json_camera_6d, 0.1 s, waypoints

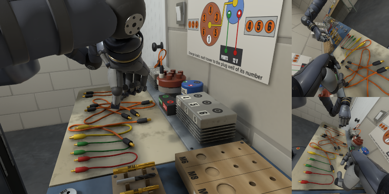R -59 17 445, -11 91 39, 13 -38 92, 11, tips 17 28 106, 17 66 108, 6 43 74, -10 40 66, -21 39 59. L -123 -95 715, 30 87 40, -19 -35 92, 5, tips 18 -33 106, 18 -62 108, 7 -43 74, -10 -40 66, -21 -39 59. Base. Camera 321, -6 -93 -37
{"right": {"position": [-0.059, 0.017, 0.445], "rotation": [-0.985, -0.152, 0.079, 0.132, -0.377, 0.917], "gripper": 0.011, "thumb": [0.017, 0.028, 0.106], "index": [0.017, 0.066, 0.108], "middle": [0.006, 0.043, 0.074], "ring": [-0.010, 0.040, 0.066], "little": [-0.021, 0.039, 0.059]}, "left": {"position": [-0.123, -0.095, 0.715], "rotation": [-0.934, 0.353, -0.057, -0.190, -0.355, 0.915], "gripper": 0.005, "thumb": [0.018, -0.033, 0.106], "index": [0.018, -0.062, 0.108], "middle": [0.007, -0.043, 0.074], "ring": [-0.010, -0.040, 0.066], "little": [-0.021, -0.039, 0.059]}, "base": [0.000, 0.000, 0.000]}

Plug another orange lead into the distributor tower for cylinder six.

{"right": {"position": [-0.059, 0.018, 0.445], "rotation": [-0.984, -0.153, 0.085, 0.138, -0.374, 0.917], "gripper": 0.012, "thumb": [0.017, 0.028, 0.106], "index": [0.017, 0.066, 0.107], "middle": [0.006, 0.043, 0.074], "ring": [-0.010, 0.041, 0.067], "little": [-0.021, 0.039, 0.059]}, "left": {"position": [-0.168, -0.024, 0.733], "rotation": [-0.996, -0.057, -0.064, -0.038, -0.384, 0.922], "gripper": 0.005, "thumb": [0.017, -0.032, 0.106], "index": [0.018, -0.062, 0.108], "middle": [0.007, -0.043, 0.074], "ring": [-0.010, -0.040, 0.066], "little": [-0.021, -0.039, 0.059]}, "base": [0.000, 0.000, 0.000]}
